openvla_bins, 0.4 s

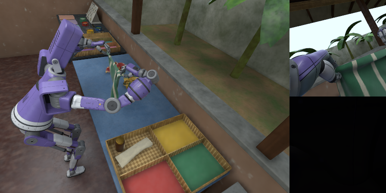R -146 -145 1055, -67 25 69, -54 -81 -22, 0, tips 15 43 122, 20 56 125, 4 56 124, -13 52 122. L -289 -339 1251, 58 65 49, -80 57 19, 0, tips 14 -40 124, 21 -52 126, 4 -51 124, -12 -47 122. Base. Camera 1025, 11 -74 -66

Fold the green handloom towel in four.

117 134 119 127 127 126 0 128 128 128 128 128 128 128 128 128 128 128 128 142 130 128 129 138 137 0 128 128 128 128 128 128 128 128 128 128 128 128 128 128 128
